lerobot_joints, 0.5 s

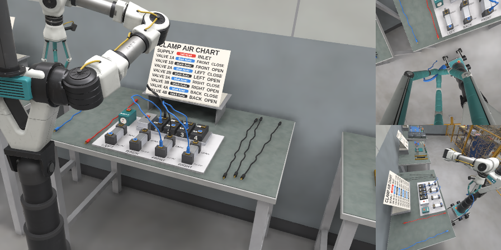R joints 106 23 -70 118 -72 99 68, 306 39 1262, 11 14 -98, -84 -52 -17, 0, tips 0 -6 200, 3 3 198, -6 5 201. Torso joints 456. Base. Camera -934 -678 1803, 86 14 -48, 18 -98 5
{"j1.pos": 105.6, "j2.pos": 23.3, "j3.pos": -70.2, "j4.pos": 118.4, "j5.pos": -72.5, "j6.pos": 98.6, "j7.pos": 67.5, "grip.pos": 0, "thumb_x.pos": 0.0, "thumb_y.pos": -5.8, "thumb_z.pos": 200.3, "index_x.pos": 3.1, "index_y.pos": 3.0, "index_z.pos": 198.0, "middle_x.pos": -5.9, "middle_y.pos": 4.9, "middle_z.pos": 200.6, "t1.pos": 456.2, "forward.pos": 0.0, "left.pos": 0.0, "turn_left.pos": 0.0}

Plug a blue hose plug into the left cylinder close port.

{"j1.pos": 96.4, "j2.pos": 32.4, "j3.pos": -70.9, "j4.pos": 127.3, "j5.pos": -75.4, "j6.pos": 98.7, "j7.pos": 42.5, "grip.pos": 21, "thumb_x.pos": 0.0, "thumb_y.pos": 20.2, "thumb_z.pos": 188.4, "index_x.pos": -21.9, "index_y.pos": -13.0, "index_z.pos": 185.0, "middle_x.pos": 26.0, "middle_y.pos": -15.1, "middle_z.pos": 182.6, "t1.pos": 455.9, "forward.pos": 0.0, "left.pos": 0.2, "turn_left.pos": 0.0}
